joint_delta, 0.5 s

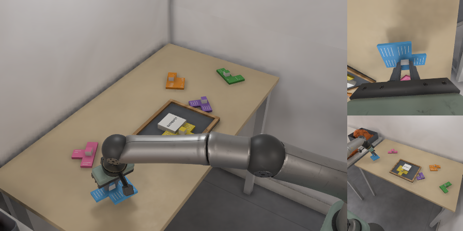R joints -41 57 -28 50 9 61 45, 715 313 74, 34 -13 -93, 35 94 0, 21. Torso joints 384. Base. Camera 129 847 965, 43 -64 -63, -83 -55 -1

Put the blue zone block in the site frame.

R500501500499500501500479 B502370500
